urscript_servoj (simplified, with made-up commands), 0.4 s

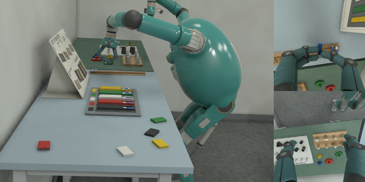R joints -40 94 104 121 -60 115 126, 283 -421 230, 0 0 -100, 0 100 0, 126, tips 0 -75 146, 12 74 147, -12 74 147. L joints 131 52 -91 100 -80 76 72, 529 49 80, 13 -4 -99, 99 -4 13, 4, tips 0 12 130, 12 -10 131, -12 -10 131. Torso joints 357. Base. Camera 347 2093 537, 0 -96 -29, -100 -2 6
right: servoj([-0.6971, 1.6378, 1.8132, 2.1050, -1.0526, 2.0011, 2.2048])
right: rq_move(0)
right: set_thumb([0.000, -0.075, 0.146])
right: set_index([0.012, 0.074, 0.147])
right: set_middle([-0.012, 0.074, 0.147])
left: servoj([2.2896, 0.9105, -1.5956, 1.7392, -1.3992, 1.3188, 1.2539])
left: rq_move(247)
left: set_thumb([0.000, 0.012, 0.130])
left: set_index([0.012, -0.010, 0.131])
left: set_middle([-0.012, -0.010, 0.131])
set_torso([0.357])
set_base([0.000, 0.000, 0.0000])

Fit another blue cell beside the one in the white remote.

right: servoj([-0.6968, 1.6386, 1.8145, 2.1048, -1.0525, 2.0026, 2.2057])
left: servoj([2.2134, 1.2994, -1.5686, 1.9636, -1.3131, 1.2928, 0.7236])
left: rq_move(255)
left: set_thumb([0.000, 0.006, 0.127])
left: set_index([0.012, -0.005, 0.129])
left: set_middle([-0.012, -0.006, 0.129])
set_base([0.000, 0.000, -0.0001])
